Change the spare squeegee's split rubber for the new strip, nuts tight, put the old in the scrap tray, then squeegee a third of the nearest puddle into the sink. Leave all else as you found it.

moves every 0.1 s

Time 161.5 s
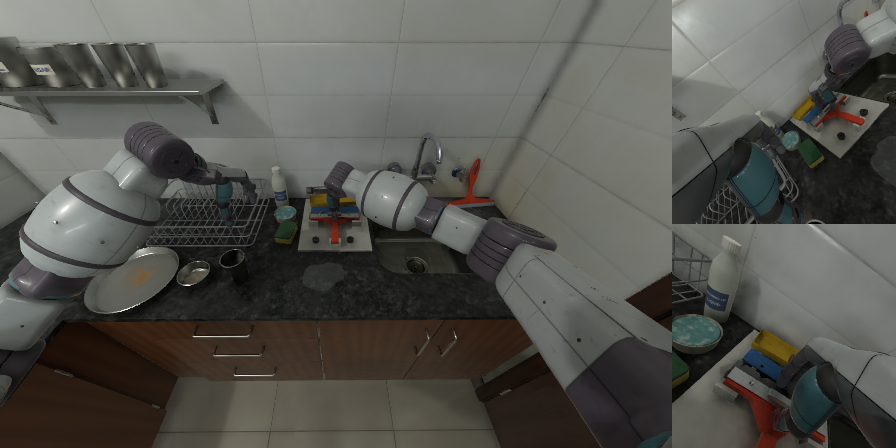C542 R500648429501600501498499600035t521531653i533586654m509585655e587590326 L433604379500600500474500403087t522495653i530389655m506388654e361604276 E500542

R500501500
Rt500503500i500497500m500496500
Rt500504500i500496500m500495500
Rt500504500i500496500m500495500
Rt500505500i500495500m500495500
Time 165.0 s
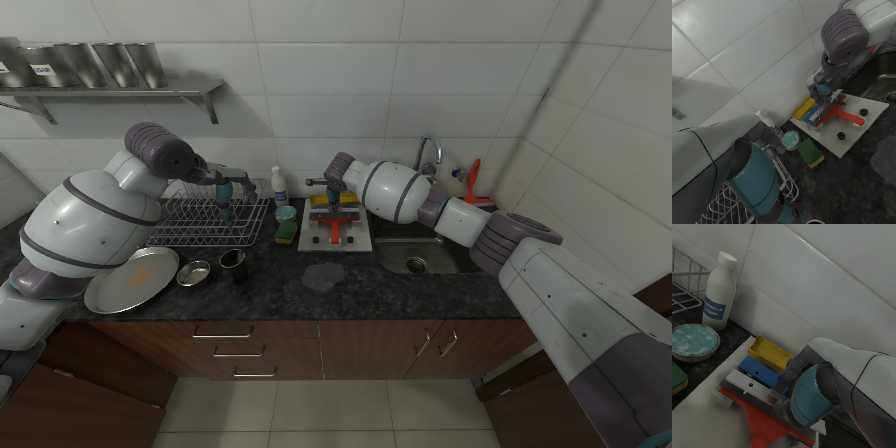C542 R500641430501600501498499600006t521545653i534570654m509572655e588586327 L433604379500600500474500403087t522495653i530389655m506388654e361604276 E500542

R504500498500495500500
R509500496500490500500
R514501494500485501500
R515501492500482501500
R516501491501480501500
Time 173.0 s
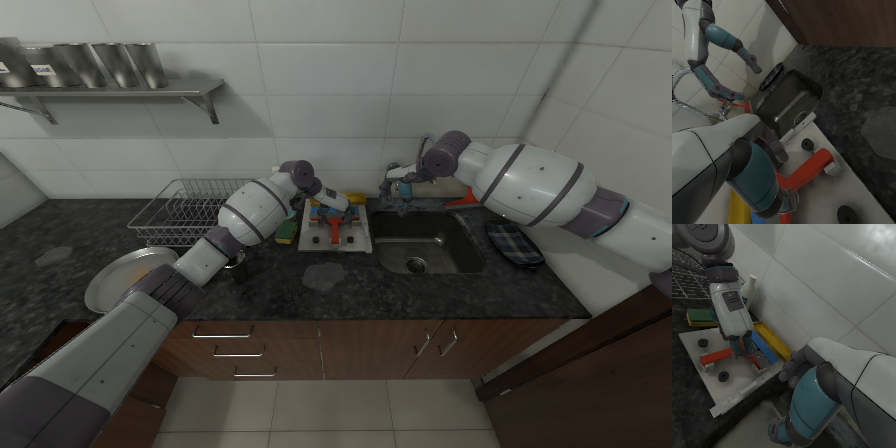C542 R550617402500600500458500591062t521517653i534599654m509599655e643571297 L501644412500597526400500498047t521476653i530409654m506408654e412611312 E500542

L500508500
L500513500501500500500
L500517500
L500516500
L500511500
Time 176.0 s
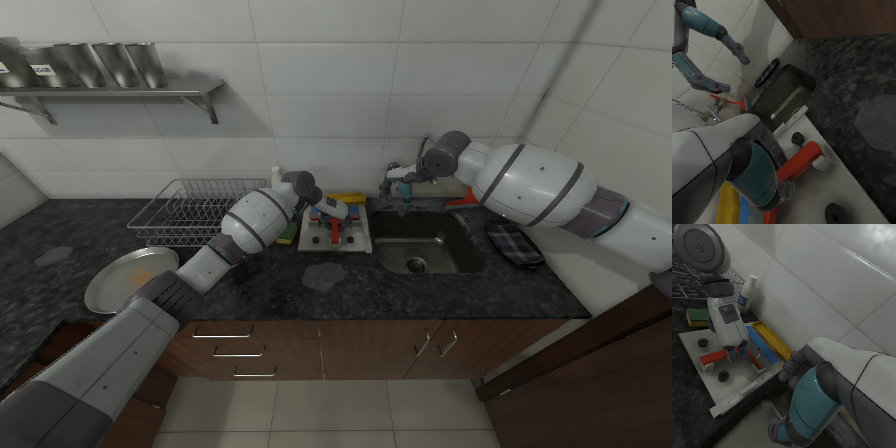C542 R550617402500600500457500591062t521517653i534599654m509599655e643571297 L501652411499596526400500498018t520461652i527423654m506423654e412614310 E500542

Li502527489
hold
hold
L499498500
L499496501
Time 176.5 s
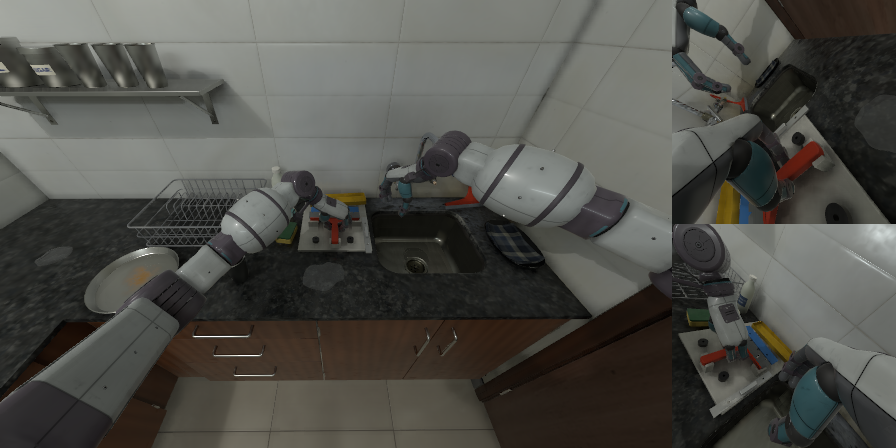C542 R550617402500600500458500591062t521517653i534599654m509599655e643571297 L500652411499597526400500498018t521461652i531423654m506423654e412614310 E500542

L499493501
L500491500
L500492497501500500500
L501493493502501500500
L500497483504501500500
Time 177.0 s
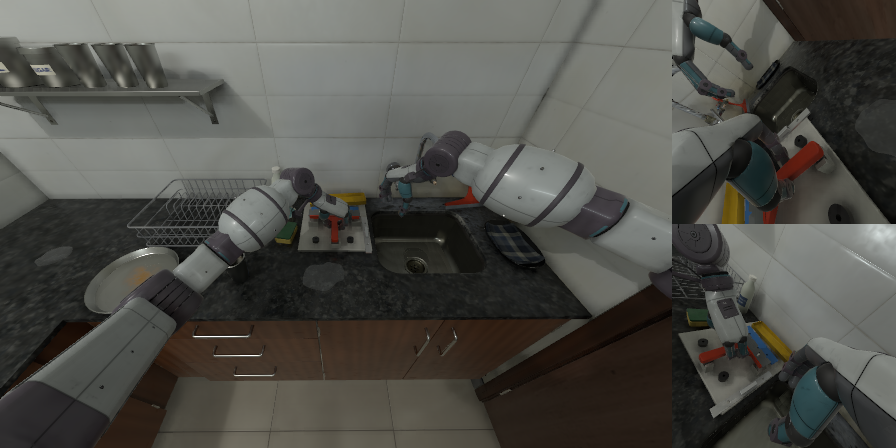C542 R550617402500600500457500591062t521517653i534599654m509599655e642571297 L500648410499596528400499499018t521461652i531423654m506423654e411614310 E500542

L501499476505501500500
L500502480
hold
hold
hold
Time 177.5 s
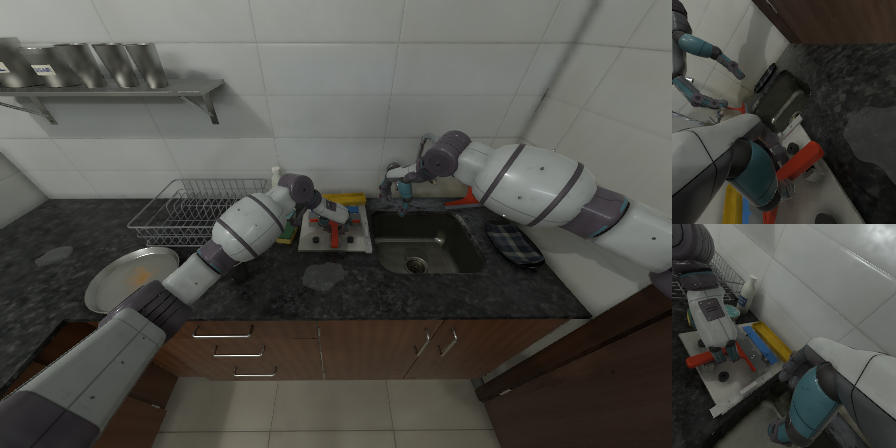C542 R550617402500600500458500591062t521517653i534599654m509599655e643571297 L501649404499595532400499499018t521461652i531423654m506423654e406617305 E500542

Lt507461483
hold
R500499499
L500500500
L500501500501500499500
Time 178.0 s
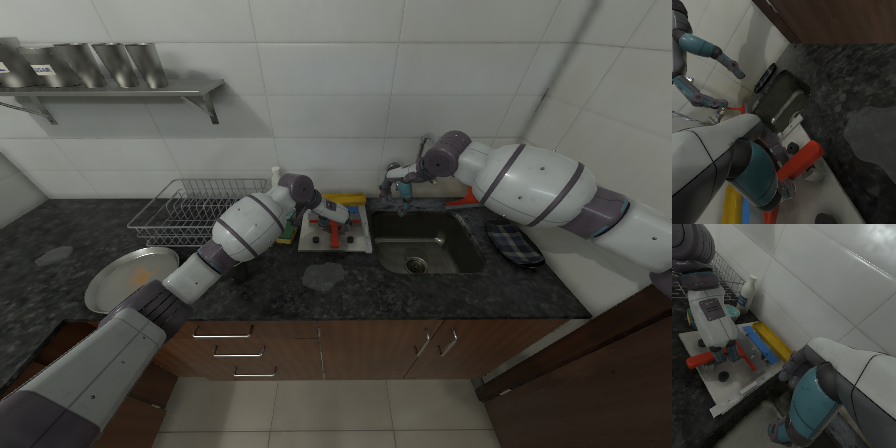C542 R550617402500600500457500591062t521517653i534599654m509599655e643571297 L501649404499595531400500499018t522461652i531423654m506424654e406617305 E500542

L500503500501500498500
L499503500
L499503500500500498500
L500503500
L500504500
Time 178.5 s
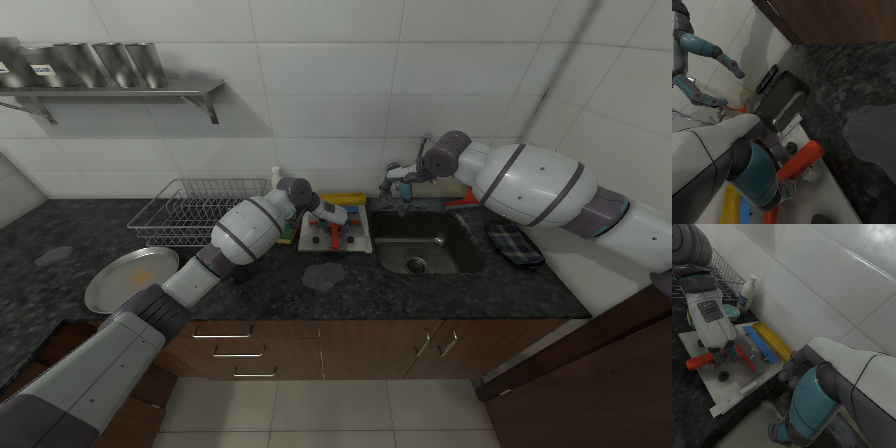C542 R550617402500600500457500591062t521517653i534599654m509599655e643571297 L501651404502595532400503499018t522461652i531423654m506424654e406618304 E500542

L501503500
L501504500
hold
L500502500
hold
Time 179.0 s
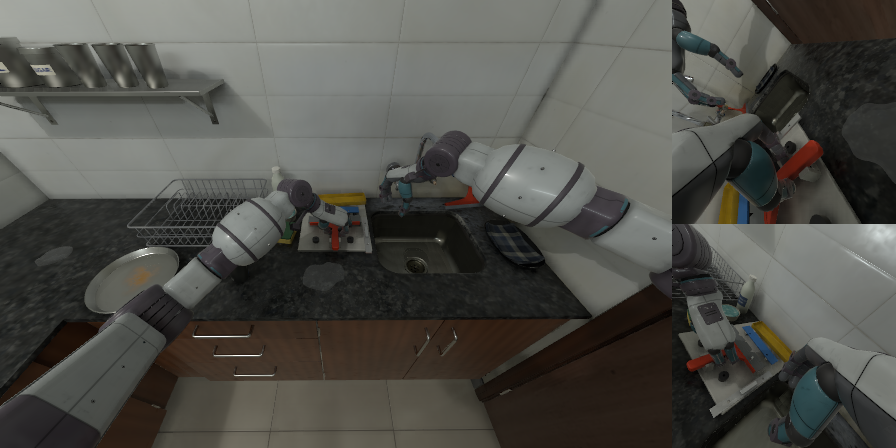C542 R550617402500600500458500591062t521517653i534599654m509599655e643571297 L501652404502595532400503499018t522461652i531423654m506423654e406619304 E500542

hold
Lt504470488i498521492m500510495
Lt501489497i499507498m500504499
Lt500501500i501500500m500499500
Li501499500
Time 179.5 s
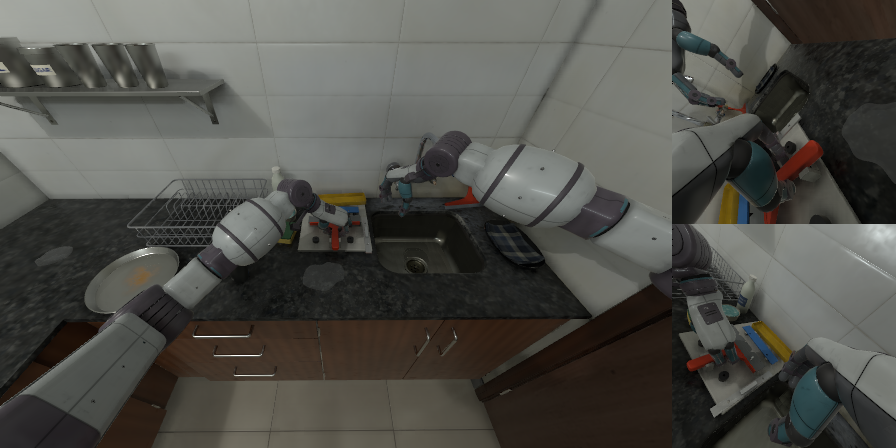C542 R550617402500600500458500591062t521517653i534599654m509599655e643571297 L501652404502595532400503499021t522463653i531422654m506422654e406619304 E500542

Lm500499500
Lt501500500i500499500m500499500
Lt500502500i500497500m500497500
Lt500507500i500493500m500492500
Lt500511500i499489500m500490500
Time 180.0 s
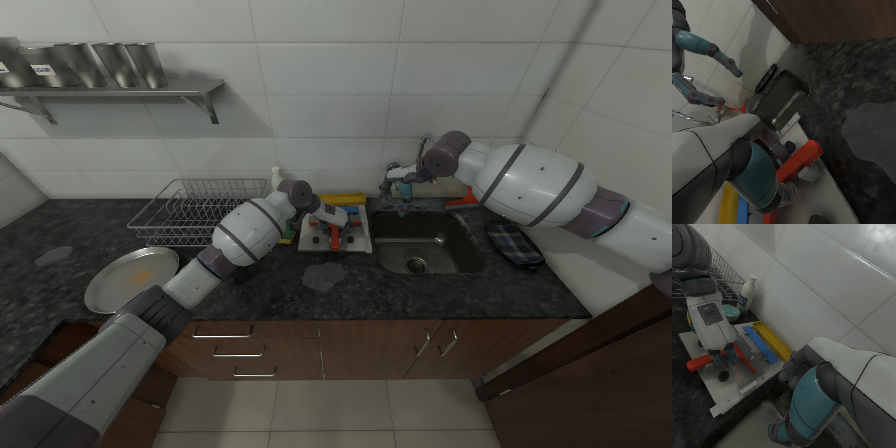C542 R550617402500600500457500591062t521517653i534599654m509599655e643571297 L501652404502595532400503499028t522466653i531418654m506419654e406619303 E500542

Lt500511500i499489500m500490500
Lt500506500i499494500
hold
hold
hold
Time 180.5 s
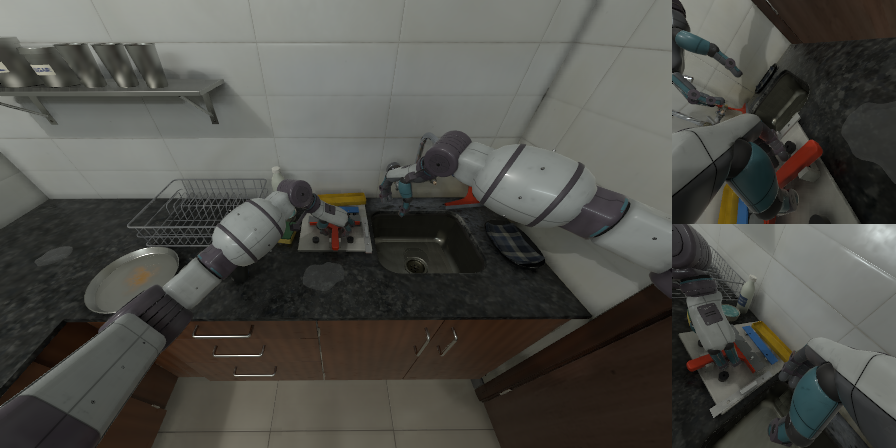C542 R550617402500600500458500591062t521517653i534599654m509599655e643571297 L501652404502595532400503499047t522476653i530408654m506409654e406619303 E500542

L500499500
L499496500
L499491500
L498479501
L497467501500500499500
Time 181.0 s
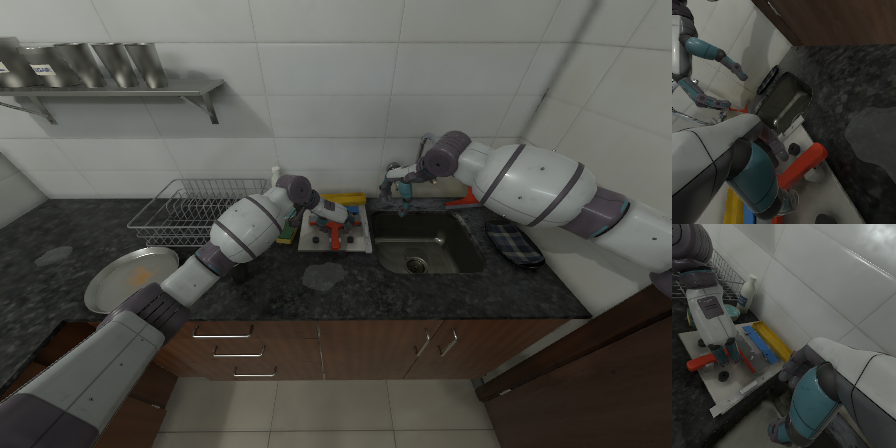C542 R550617402500600500457500591062t521517653i534599654m509599655e643571297 L500646404502595532400503499047t522476653i530408654m506409654e406618304 E500542

L494462503500498499500
L491467503499495499500
L490477503498489498500
L490486504497484498500
L490493504496481497500
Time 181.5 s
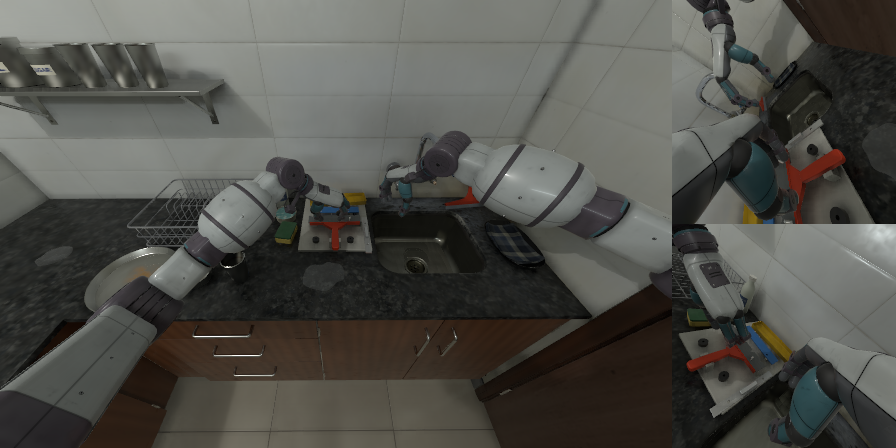C542 R550617402500600500457500591062t521517653i534599654m509599655e643571297 L496634406500596529402505482047t522476653i530408654m506409654e402614306 E500542

L489495504497481497500e492502495
L488496504497481497500
L487497505497481497500
L486496505497481497500
L485496506497481497500
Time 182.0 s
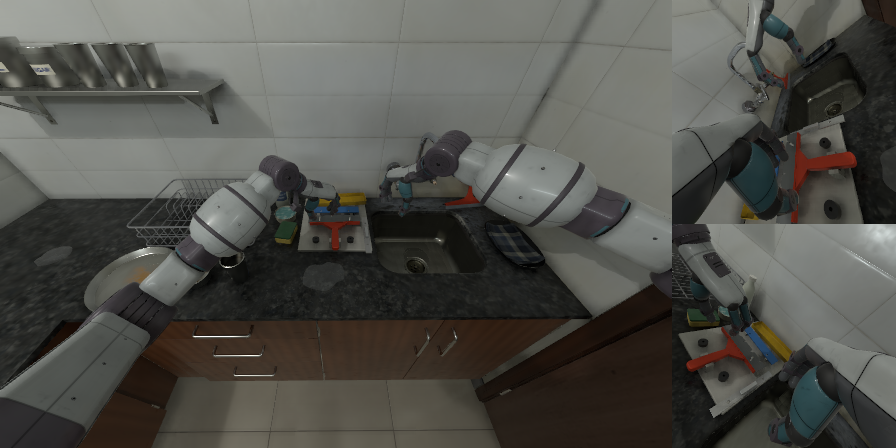C542 R550617402500600500457500591062t521517653i534599654m509599655e643571297 L489631408496597523414509449047t522476653i530408654m506409654e399615303 E500542

L485495506497481497500
L486496506497481498500
L486495506497481498500
L486495507497481498500
L486496507497481498500
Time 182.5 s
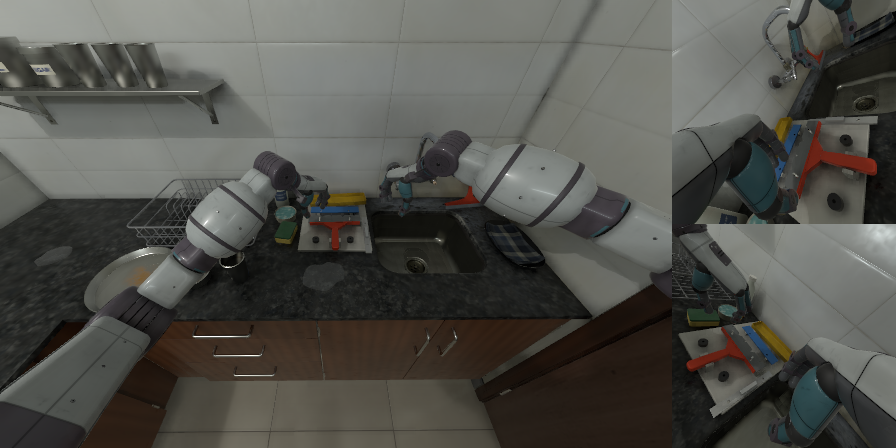C542 R550617402500600500458500591062t521517653i534599654m509599655e643571297 L481629411495599515436508423047t522476653i530408654m506409654e399617302 E500542

L486496506498481497500
L486496505497481497500
L485496505497481498500
L486496505497481498500
L486496505497481498500
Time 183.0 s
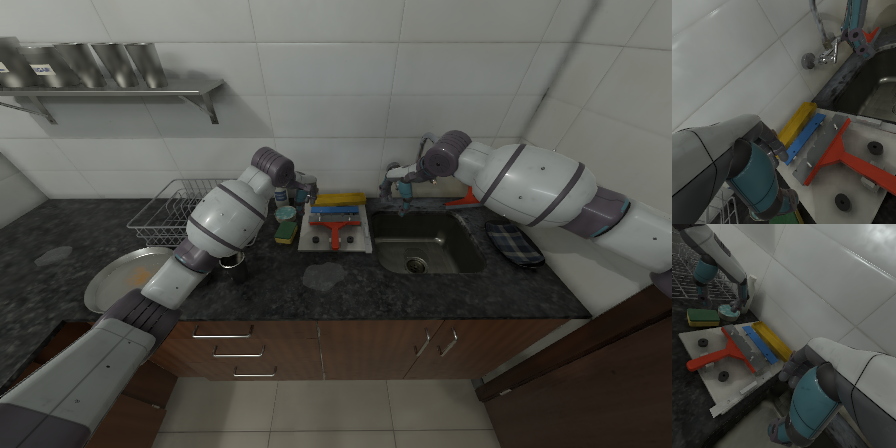C542 R550617402500600500458500591062t521517653i534599654m509599655e643571297 L475627413496600509463507407047t522476653i530408654m506409654e401618301 E500542

L486496505497481498500
L486495506497481498500
L486495506497481498500
L486495506497481498500
L488496505497484498500
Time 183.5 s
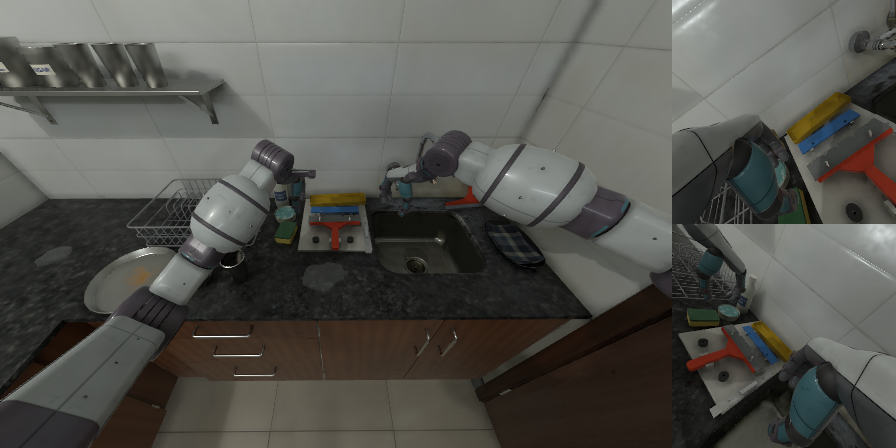C542 R550617402500600500458500591062t521517653i534599654m509599655e643571297 L467625416500600502500502400047t522476653i530408654m506409654e405619303 E500542

L492497503498488499500
L496498501499494500500
L498500500
hold
hold
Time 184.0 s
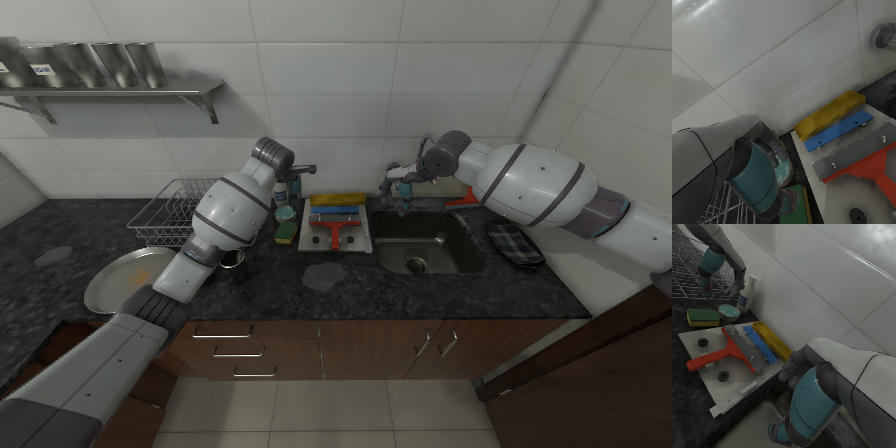C542 R550617402500600500457500591062t521517653i534599654m509599655e643571297 L465624416501600500507500400047t522476653i530408654m506409654e407618304 E500542

hold
Lt500504501i499494501m500504498
Lt499515502i496482502m500520485
Lt500527502i494472501m501535461
Lt500531499i493473498m502530449
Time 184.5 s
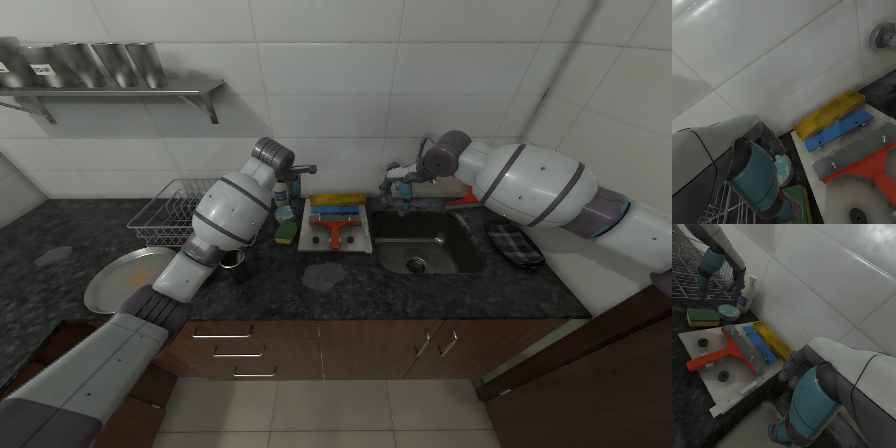C542 R550617402500600500457500591062t521517653i534599654m509599655e643571297 L465624416501600500507500400065t521496655i525385657m507438628e407618304 E500542

Lt500524497i495480496m502516457
Lm501503477
Lm500500491
hold
hold
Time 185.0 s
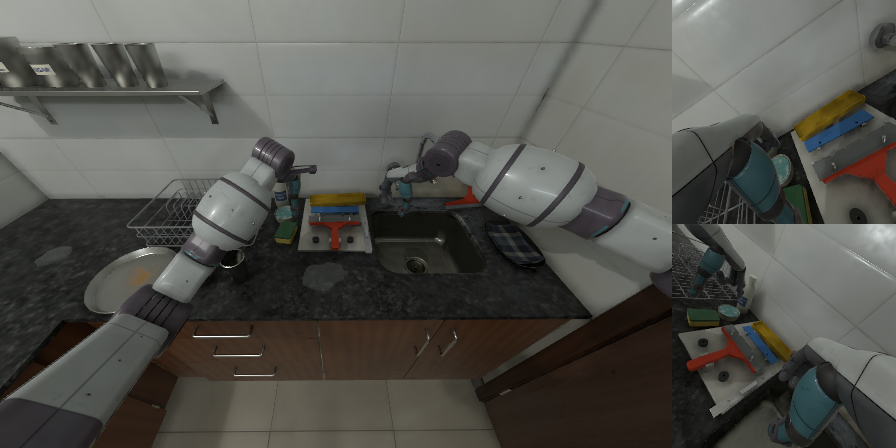C542 R550617402500600500458500591062t521517653i534599654m509599655e643571297 L465624416501600500507500400086t521514652i522371653m508445594e407618304 E500542

Rt500499501i499502501m500499499
Rt500492501i497510502m499485494
Rt500481501i493518501m498464473
Rt501474499i493524499m499459451
Rt501477498i493520497m500474451
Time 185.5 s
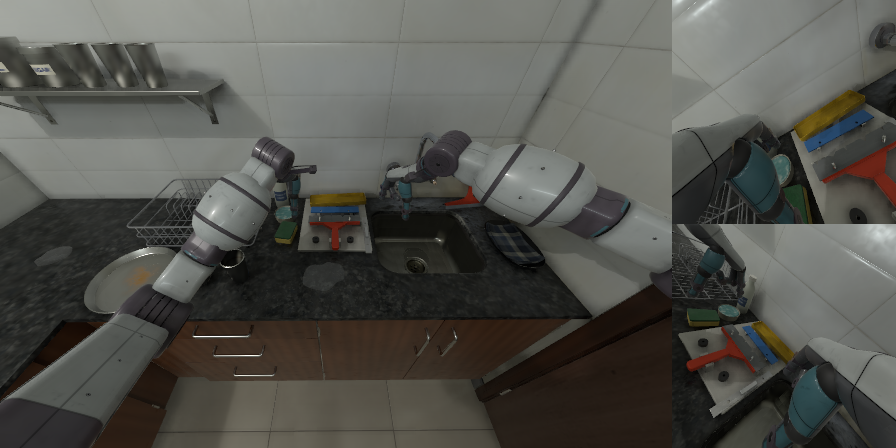C542 R550617402500600500458500591076t521494654i527623655m507559617e643571297 L465624416501600500507500400086t521514652i522371653m508445594e407618304 E500542

Ri494512497m501491467
hold
Rm500498494
hold
R499502502500501500500t499507502i499498501 L501502501t500493502i500508502
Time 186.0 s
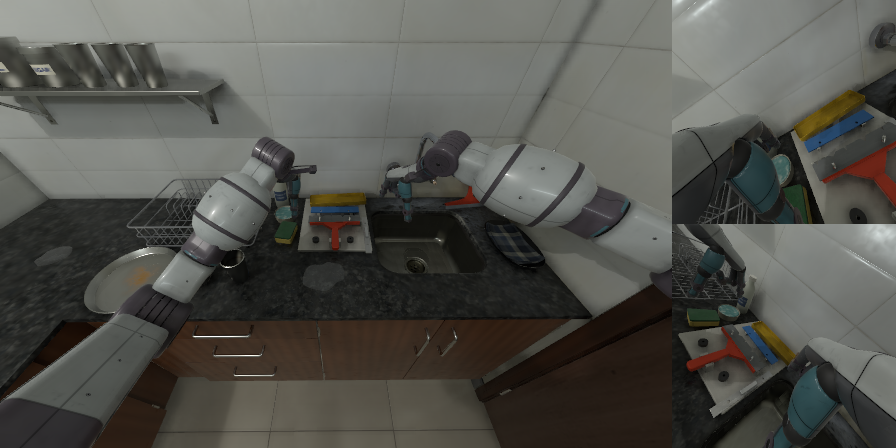C542 R550617402500600500458500591085t522486652i522630653m508554593e643571297 L465624416501600500507500400086t521514652i522371653m508445594e407618304 E500542

R494508507501504500500t499511502i499494502 L502509504502500501500t500490502i500512502
R488515512502508499500t499513501i499491502 L504518506503500502500t500487501i500514501
R484521517503511499500t500512500i500490501 L506526509504500502500t500488500i500512500
R483522521503513499500t500509499i500489500e480512517 L507528511505500502500t500491500i500510500e503508494
R483524520504513499500t500509500i500490500e478513517 L507529510506500502500t500491500i500510500
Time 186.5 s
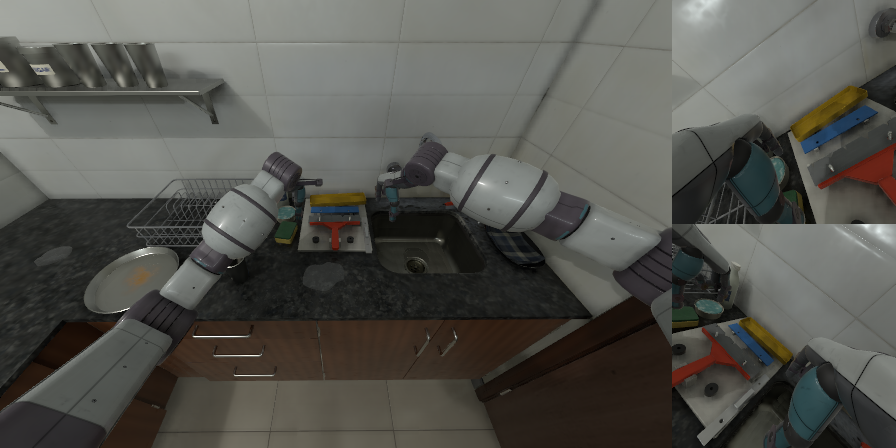C542 R544626409501600503473497596060t521504653i521615655m508554593e636575302 L468635420497600506507506400059t521496654i522391655m508445594e408621302 E500542

R482524519504513499500t500509500i500490500 L506527508505500502500t500490500i500511500
R481526517504514499500t500511500i500490500 L505523505504500502500t500490500i500511500
R480525519505514499500t500511500i500489500 L504515504504500502500t500491500i500511500
R480526519505514499500t500510500i500489500 L502508502t500491500i500511500
R481524518504513499500t500509500i500489500 Lt500491500i501511500
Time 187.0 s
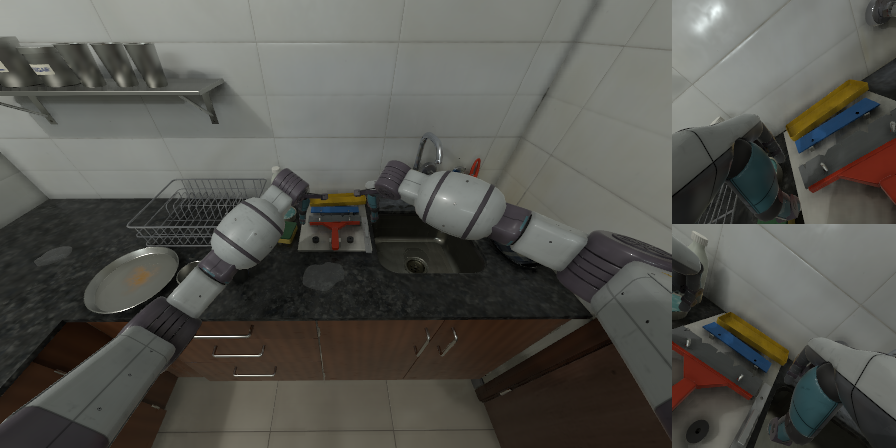C542 R535638419503600509497491600037t521519653i521599655m508554593e623584310 L469643423494599512507512401036t521482654i522408655m508445593e410625300 E500542

R485518515503511499500t500509500i501489500 Lt500491500i501512500
R490513510503508499500t500509500i501489500 Lt500490500i501512500
R495507505502504499500t500509500i501488500e490502505 Lt500490500i501512500
Rt500509500i501488500 Lt500489500i501511500
Rt500510500i501488500 Lt500489500i500505500
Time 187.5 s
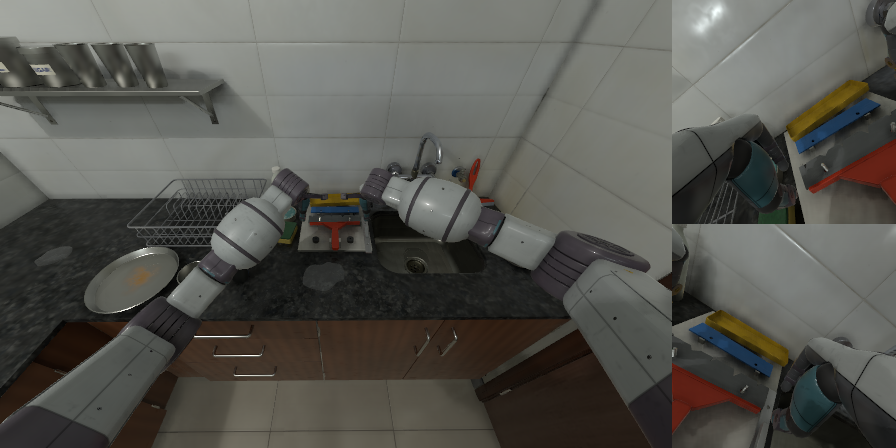C542 R531643423505599511506488599015t521532653i523581655m508554593e614588314 L469643423494599512507512401013t521468654i524425655m508445593e410625300 E500542

Rt500510500i501489500 Lt500488500i501505500
Rt500511500i501494500 Li500501500
Rt500504500i501495500 Lt500500499i500503499m500500499
Rt500504500 Lt500498500i500502500
Rt500501499m500500499 Lt500498500i500499500
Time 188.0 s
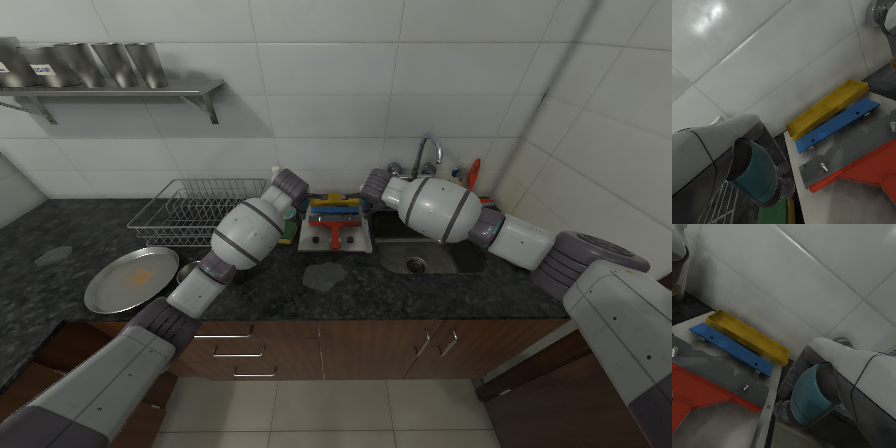C542 R531643423505599511506488599000t521543654i524572655m508554593e614588314 L469643423494599512507512401003t521459653i524429655m508445593e410625300 E500542

Rt500501500m501500500 Lt500497500i500499500
Rt500501500 Li500501500
Rt500502500 Lt500498499i500501500
Rt500502500 Lm500500499
Lt500498500m500500501
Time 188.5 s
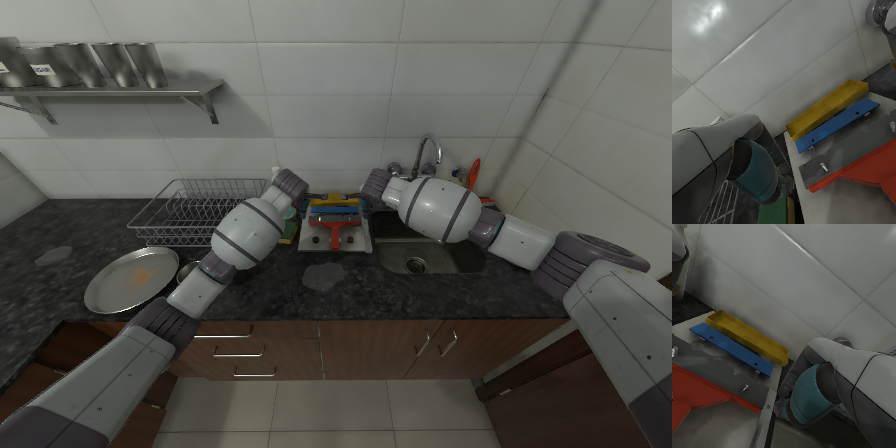C542 R531643423505599511506488599000t522545653i524571655m509554593e614588314 L469643423494599512507512401000t522456653i524429655m508445592e410625300 E500542

Lt499500500i500501500m500501500
R500501500 L501501500m500500499
R499505501 L501504499500499500500
R499510502500499500500 L502508498t500499500i500499500m500500501
R499514503 L502512498500498500500i500499500
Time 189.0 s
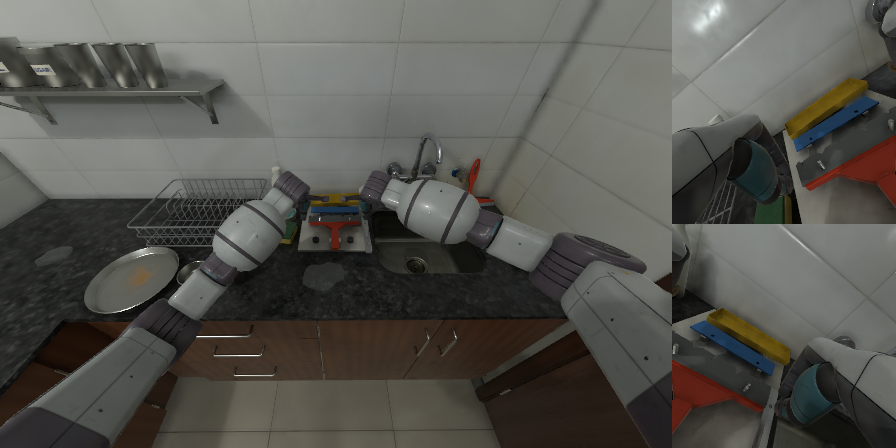C542 R531646423505599511505488599000t522545653i524571655m509554593e614589314 L470646423494599512508512401000t521455653i524429655m508446592e411626299 E500542

R500514503500499500500 L502513498
R499512502500499500500 L502511499500499500500
R500509501 L502508499
R499506500 L501506499
R500504499 L500505499
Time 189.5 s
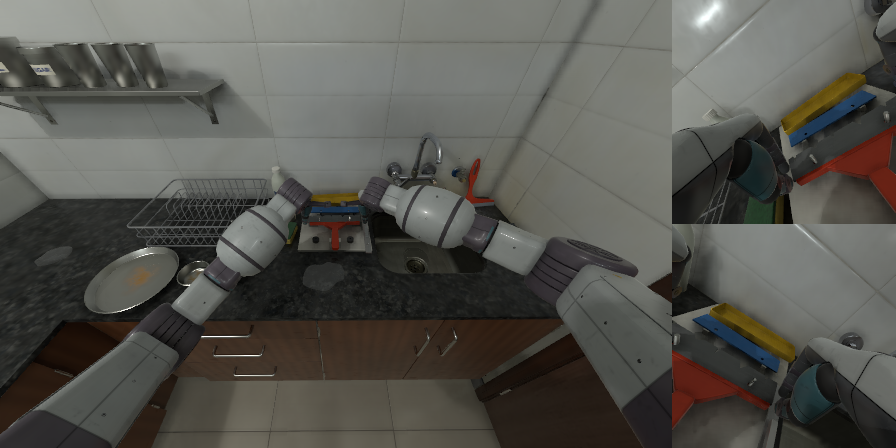C542 R531651424505599511504488599000t522545653i524571655m509554593e613592314 L471650422494599511509512401000t521454653i524429655m508446593e412628298 E500542

hold
R500500500
hold
hold
R498500499 L499501501
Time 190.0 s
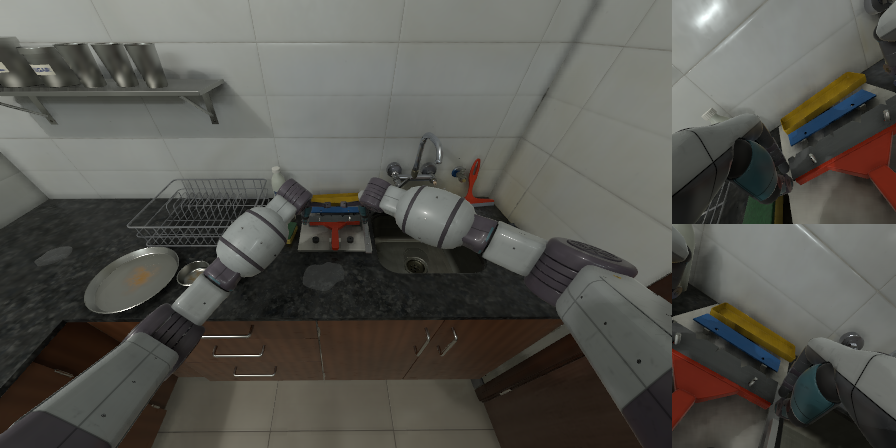C542 R531651424505599512504488599000t522545653i524571655m509554593e613592313 L471651422494599512509512401000t521454653i524429655m508446593e412628298 E500542

R497499499 L499502502500499500500
R496499499 L501501501
R497499500 L502500500
R498500500
hold
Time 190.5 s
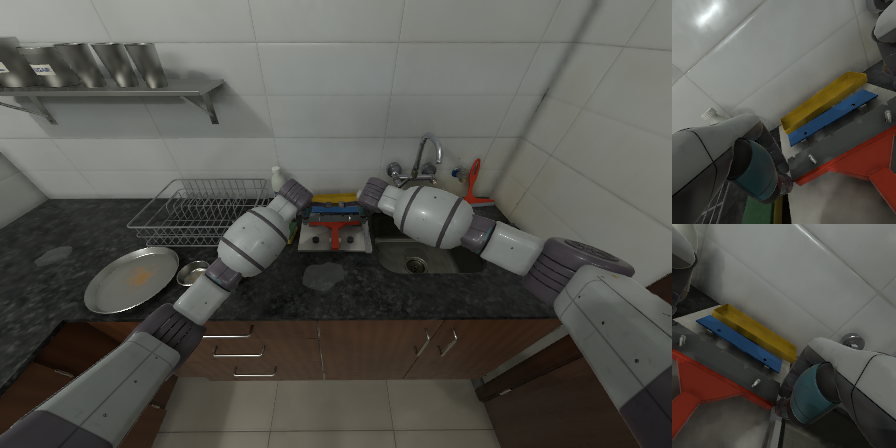C542 R529651424505599512504488599000t522545653i524571655m509554593e612592314 L471651422494599511510512401000t521454653i524429655m508446593e412628298 E500542

hold
R499500500 L501500500
hold
R498500500 L502500500
L502500500
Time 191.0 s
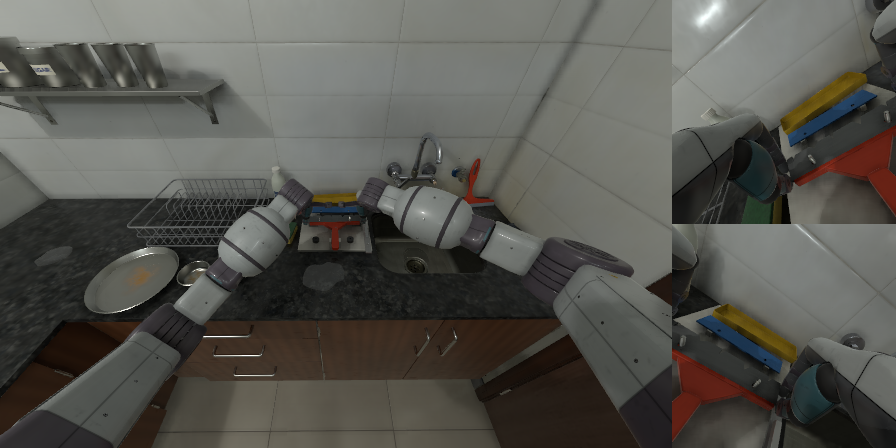C542 R529651424506599512504488599000t521545653i524571655m509554593e612592314 L471651422494599511510512401000t521454653i524429655m508446593e413628298 E500542

R498500500 L502500500
hold
Ri500499500 Lt501501501
R497500500
Li500501500
